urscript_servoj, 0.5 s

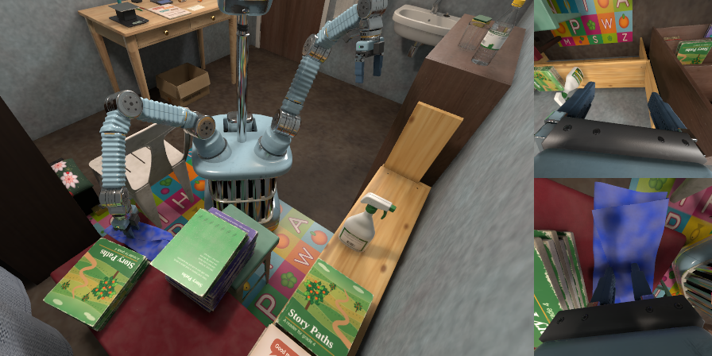R joints 47 33 21 98 -40 47 -76, 463 -469 483, 0 0 -100, -96 30 0, 30. L joints -4 -27 -3 74 -33 110 10, 206 452 1010, 29 17 -94, -50 87 0, 94. Torso joints 253. Camera 1108 -85 1476, -66 14 -73, 13 99 7
servoj([0.8204, 0.5737, 0.3625, 1.7187, -0.7031, 0.8257, -1.3253]) # right
rq_move(174) # right
servoj([-0.0723, -0.4677, -0.0544, 1.2889, -0.5810, 1.9265, 0.1703]) # left
rq_move(0) # left
set_torso([0.253])

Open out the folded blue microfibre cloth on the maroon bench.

servoj([0.8242, 0.5789, 0.3591, 1.7277, -0.7038, 0.8164, -1.3250]) # right
rq_move(203) # right
